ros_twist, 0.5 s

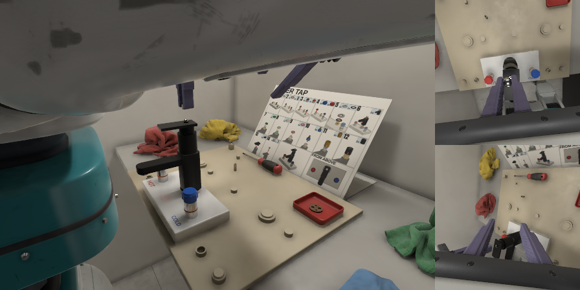R 482 -26 330, 0 71 -71, 0 -71 -71, 56. L 339 107 279, 0 1 -100, 0 -100 -1, 17. Base. Camera 117 -397 382, 49 79 -36, 85 -53 -2

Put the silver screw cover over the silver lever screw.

right_twist: {linear: {x: 0.000, y: 0.000, z: 0.000}, angular: {x: 0.00, y: 0.00, z: 0.00}}
right_gripper: {position: 0.056}
left_twist: {linear: {x: -0.008, y: -0.014, z: -0.034}, angular: {x: 0.00, y: 0.00, z: 0.00}}
left_gripper: {position: 0.000}
cmd_vel: {linear: {x: 0.000, y: 0.000}, angular: {z: 0.000}}
